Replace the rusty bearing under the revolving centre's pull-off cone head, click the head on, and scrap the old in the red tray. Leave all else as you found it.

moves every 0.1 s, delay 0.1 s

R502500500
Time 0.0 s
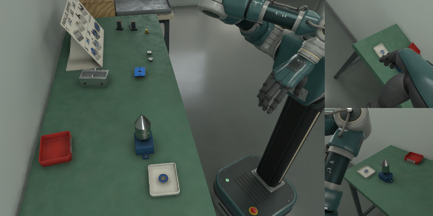C544 R589632395500600500413500450096t515488623i521606624m504606625r487607622l472604602e542579454

B503501497
B510505488
R500500499 B521510477
B532514466
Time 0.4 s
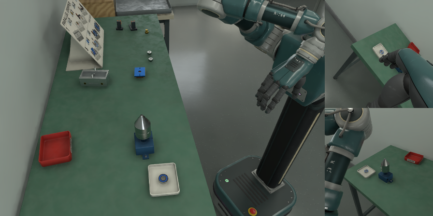C544 R583632393500600500411500454096t515488623i521606624m504606625r487607622l472604602e540579453

B541518457
B546520450
B550521445
B551522444
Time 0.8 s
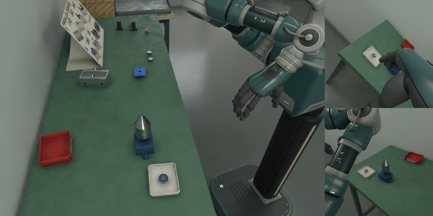C544 R563632384500600500406500466096t515488623i521606624m504606625r487607622l472604602e527579451

B551521445
B547520449
B542518454
B534515462
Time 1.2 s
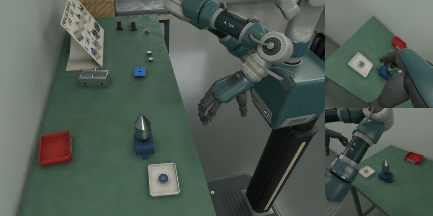C544 R538633379501600500402501481096t515488623i521606624m504606625r487607622l472604602e514579451

B525511472
B514506484
hold
hold
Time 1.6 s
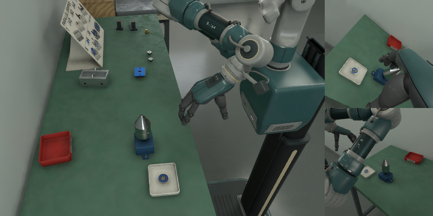C544 R530632379500600500401500487096t515488623i521606624m504606625r487607622l472604602e509579451

hold
hold
hold
hold
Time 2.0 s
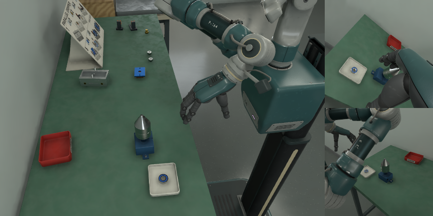C544 R530632379500600500401500487096t515488623i521606624m504606625r487607622l472604602e509579451

hold
hold
hold
Rr500497501
Ri501500500m501500500r500476499l501488505
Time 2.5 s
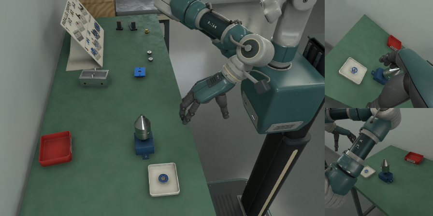C544 R530632379500600500401500487096t515488623i521606624m504606625r487606622l472604602e509579451

Ri502500500m502500500r501442481l505457504
Ri502500500r502441455l507438480
Rr503464451l505451456
Rl503479459
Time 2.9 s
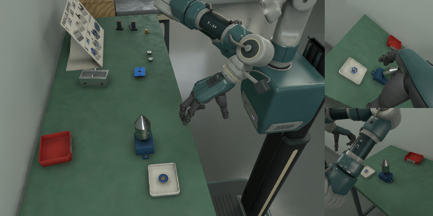C544 R530632379500600500401500487096t515488623i523605624m506606625r489541581l478540584e509579451

hold
Rl500501492
R500500500r500500498
R496501502r500500498l500501497e500499508
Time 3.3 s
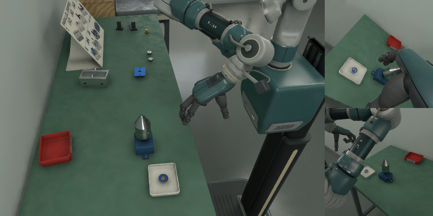C544 R529632379500600500401500487096t515488623i523606624m506606625r490540569l478538561e509579451

R490503506r500500498e502497515
R485504511r500500498e503496523
R480505514r500500498e505495529
R475506517e503499532
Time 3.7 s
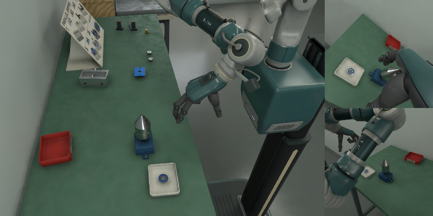C544 R523634384500600500401500487096t515488623i523606624m506606625r490540567l479539560e510578461

R473506518
R474507519
R474507519
R474507519
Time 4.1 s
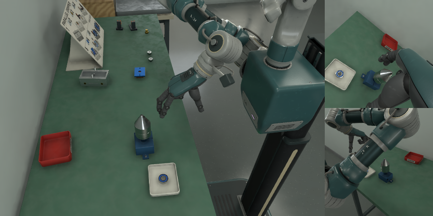C544 R509638393501600500401501487096t515488623i523606624m506606625r490540567l479539560e509583474

R474507517
R477507515
R480507513
R485505510
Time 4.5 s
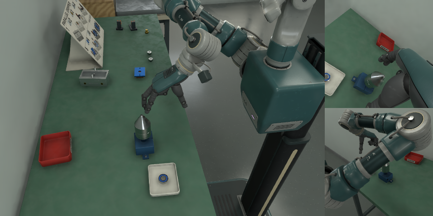C544 R499641400501600500401501487096t515488623i523606624m506606625r490540567l479539560e508589484

R490502506
R496501502e503501506
R500500500
hold
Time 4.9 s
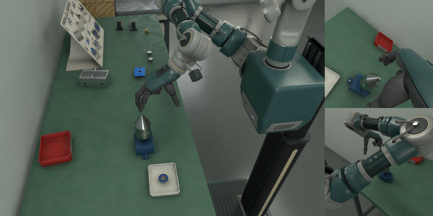C544 R497641401500600500401500487096t515488623i523606624m506606625r490540567l479539560e509590487

hold
hold
R501500499
R502499498
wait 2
R502500499
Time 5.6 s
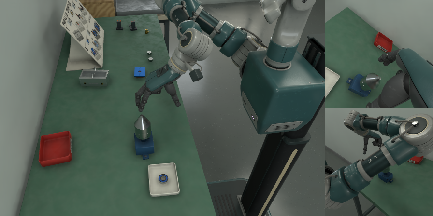C544 R497641401500600500401500487096t515488623i523606624m506606625r490540567l479539560e509590487

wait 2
R498501500
R495504502
R491507506
R488511509
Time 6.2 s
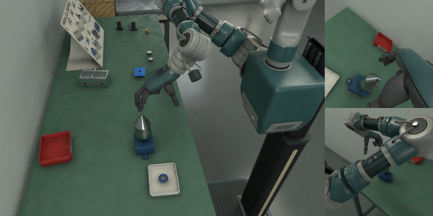C544 R496642402500600500401500487096t515488623i523606624m506606625r490540567l479539560e509592489

R484514510
R479516511
R479519511
R483520511
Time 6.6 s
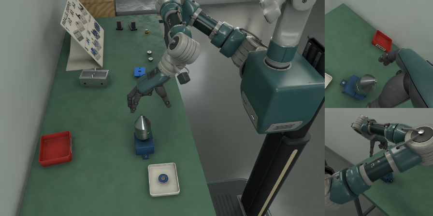C544 R487649407501600500401501487096t515488623i523606624m506606625r490540567l479539560e509599495

R488523508
R492526504500500501500e498513505
R496527501
R499523500
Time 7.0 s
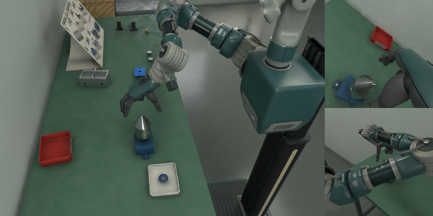C544 R482661411500600500401500487096t515488623i523606624m506606625r490540567l479539560e508605497

R501519500
R501514499
R501508499
hold
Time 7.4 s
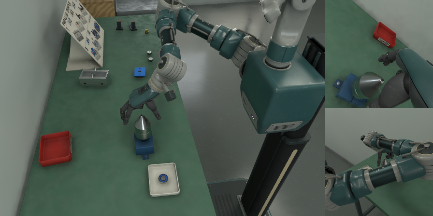C544 R482667411500600500401500487096t515488623i523606624m506606625r490540567l479539560e506608497

R502500499
hold
Rt500501500i500497501m500499500
R501501499t500506501i500492501m500493500
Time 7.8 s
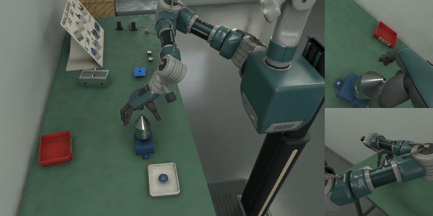C544 R482667411500600500401500487096t515488623i523605624m506606625r490540567l479539560e506609497

R501504498t500512501m500488500
R501507499t500508501i501495500m500489500
R501508500t500505500i501496500m500495500
R501509500t500504500i500497500m500498500r500500499
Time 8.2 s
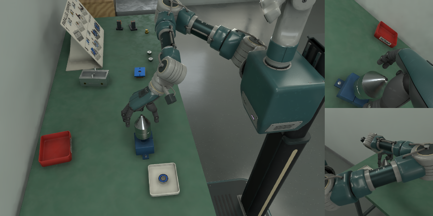C544 R482670411500600500401500487082t515498624i524596625m506594625r490540567l479539560e506610497

R501509499t500501500i500499500
R502508499t500501500i500499500
R502505499i500499500
R501502499
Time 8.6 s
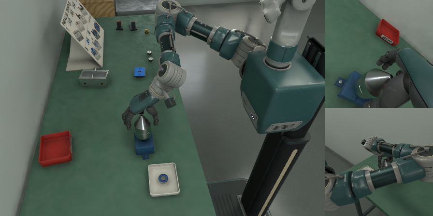C544 R482673411500600500401500487079t515500624i524594625m506593625r490540566l479539560e505612496

R501501499
hold
hold
Rt500501500i500499500m500499500
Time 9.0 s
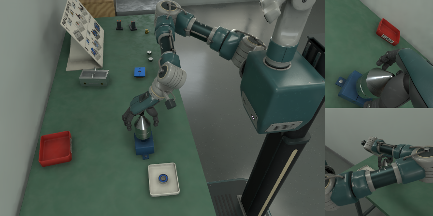C544 R482674411500600500401500487078t515501624i524594625m506593625r490540566l479539560e505612496

Rt500507500i500493500m500493500
Rt500512500i500488500m500488500
Rt500512500i500488500m501488500
Rt500506500i500494500
Rt500510499i500495500m500495499r500501499l500500499
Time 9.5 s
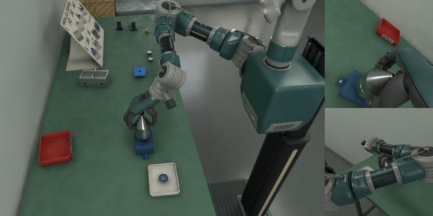C544 R482674411500600500401500487054t515512624i524581625m507581625r490540566l479539560e505612496

Rt501524496i499490499m499490498r500500497l501500497
Rt503537490i498483497m499484495
Rt502535491m500484495r500500497l501501497
Rt502536490i499481496m500481495r500500497l501500497
